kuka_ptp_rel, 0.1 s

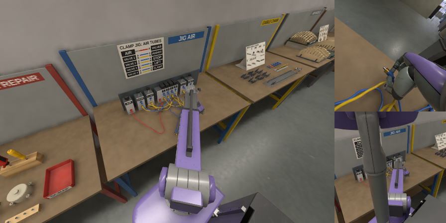R joints 51 84 153 -27 -97 137, 368 -538 87, 15 -21 -97, -98 6 -16, 0, tips 19 36 105, 19 58 104, 7 32 70, -8 29 64, -17 31 56. Torso joints 708. Base. Camera 16 117 838, 51 -45 -73, -66 -75 0

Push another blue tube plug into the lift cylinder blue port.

PTP_REL {A1 -0.01, A2 0.05, A3 -2.6, A4 0.03, A5 0.39, A6 -0.34}
